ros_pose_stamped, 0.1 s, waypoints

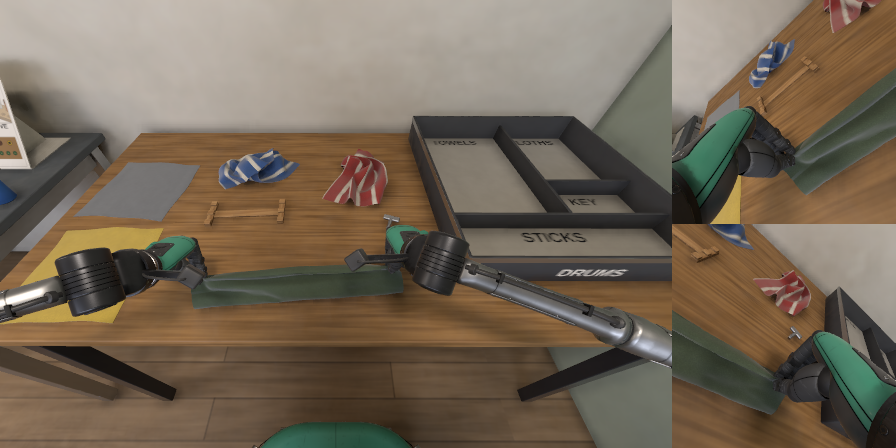R 429 -114 71, 9 0 -100, 100 0 9, 0, tips 14 39 126, 19 51 126, 4 49 126, -13 47 122, -27 49 109. L 404 273 69, 8 0 -100, -100 0 -8, 0, tips 15 -40 125, 21 -51 126, 4 -48 126, -12 -47 122, -27 -49 109. Base. Head 0 43. Camera 120 0 535, 67 0 -74, 0 -100 0
right_pose: {position: {x: 0.4287, y: -0.1135, z: 0.0708}, orientation: {x: 0.706, y: 0.707, z: 0.030, w: 0.030}}
right_gripper: {position: 0.0000}
right_thumb: {thumb_x: 0.0143, thumb_y: 0.0387, thumb_z: 0.1256}
right_index: {index_x: 0.0194, index_y: 0.0506, index_z: 0.1256}
right_middle: {middle_x: 0.0039, middle_y: 0.0488, middle_z: 0.1259}
right_ring: {ring_x: -0.0126, ring_y: 0.0474, ring_z: 0.1219}
right_little: {little_x: -0.0270, little_y: 0.0491, little_z: 0.1090}
left_pose: {position: {x: 0.4042, y: 0.2726, z: 0.0689}, orientation: {x: -0.705, y: 0.708, z: -0.029, w: 0.031}}
left_gripper: {position: 0.0000}
left_thumb: {thumb_x: 0.0149, thumb_y: -0.0397, thumb_z: 0.1254}
left_index: {index_x: 0.0214, index_y: -0.0513, index_z: 0.1260}
left_middle: {middle_x: 0.0042, middle_y: -0.0484, middle_z: 0.1261}
left_ring: {ring_x: -0.0123, ring_y: -0.0466, ring_z: 0.1220}
left_little: {little_x: -0.0273, little_y: -0.0486, little_z: 0.1088}
base: {forward: 0.0000, left: 0.0000, turn_left: 0.000}
head: {pan: -0.001, tilt: 0.749}

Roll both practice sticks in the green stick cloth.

right_pose: {position: {x: 0.4292, y: -0.1136, z: 0.0699}, orientation: {x: 0.706, y: 0.707, z: 0.030, w: 0.030}}
right_thumb: {thumb_x: 0.0171, thumb_y: 0.0617, thumb_z: 0.1169}
right_index: {index_x: 0.0194, index_y: 0.0386, index_z: 0.1210}
right_middle: {middle_x: 0.0047, middle_y: 0.0429, middle_z: 0.1232}
right_ring: {ring_x: -0.0126, ring_y: 0.0482, ring_z: 0.1219}
right_little: {little_x: -0.0275, little_y: 0.0494, little_z: 0.1089}
left_pose: {position: {x: 0.4045, y: 0.2727, z: 0.0684}, orientation: {x: -0.705, y: 0.708, z: -0.029, w: 0.031}}
left_gripper: {position: 0.0008}
left_thumb: {thumb_x: 0.0171, thumb_y: -0.0604, thumb_z: 0.1176}
left_index: {index_x: 0.0199, index_y: -0.0389, index_z: 0.1212}
left_middle: {middle_x: 0.0047, middle_y: -0.0437, middle_z: 0.1232}
left_ring: {ring_x: -0.0122, ring_y: -0.0473, ring_z: 0.1220}
left_little: {little_x: -0.0273, little_y: -0.0495, little_z: 0.1097}
base: {forward: 0.0000, left: -0.0006, turn_left: 0.000}
head: {pan: 0.004, tilt: 0.749}
